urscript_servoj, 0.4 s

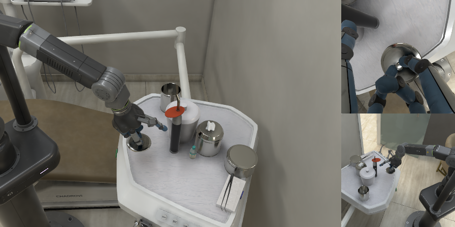R joints 75 -18 108 110 -150 -49 -37, 378 343 111, 18 26 -95, -52 -79 -32, 53, tips 0 -89 146, 12 1 149, 0 -20 94, -12 0 149. Camera 887 -150 909, -44 57 -69, 75 66 5
servoj([1.3165, -0.3087, 1.8927, 1.9246, -2.6104, -0.8617, -0.6464])
rq_move(165)
set_thumb([0.000, -0.089, 0.146])
set_index([0.012, 0.001, 0.149])
set_middle([0.000, -0.020, 0.094])
set_ring([-0.012, 0.000, 0.149])

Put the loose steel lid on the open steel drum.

servoj([1.2614, -0.3031, 2.0538, 1.7906, -2.6007, -0.9760, -0.7953])
set_thumb([0.000, -0.089, 0.147])
set_index([-0.004, 0.001, 0.141])
set_middle([0.000, -0.021, 0.095])
set_ring([0.004, 0.000, 0.141])
